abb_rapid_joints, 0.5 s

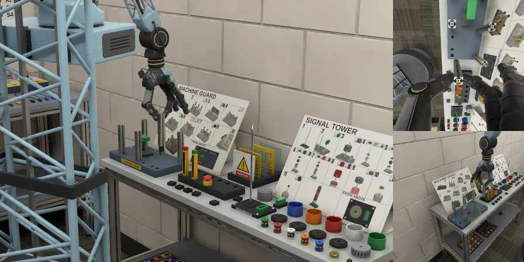R joints -30 63 -21 101 47 21 -3, 701 137 236, 6 -4 -100, 93 -36 8, 13, tips 0 -20 175, 30 95 176, 0 17 177, -30 95 176. Torso joints 851. Camera -1179 -1018 802, 85 45 -28, 47 -88 0
MoveAbsJ [-29.6,63.4,-20.7,101.1,46.7,20.5,-2.9], vmax, fine, tool0;
g_MoveTo 13.3;
Set_thumb [0.0,-20.0,174.7];
Set_index [30.3,95.2,176.4];
Set_middle [0.0,16.6,176.6];
Set_ring [-30.3,95.2,176.4];
Set_torso [850.7];

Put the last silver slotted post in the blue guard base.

MoveAbsJ [-28.5,66.6,-18.5,99.1,47.7,18.1,-3.3], vmax, fine, tool0;
g_MoveTo 0.0;
Set_thumb [0.0,1.7,165.2];
Set_index [30.3,95.1,176.5];
Set_middle [0.0,-15.4,160.6];
Set_ring [-30.3,95.0,176.5];
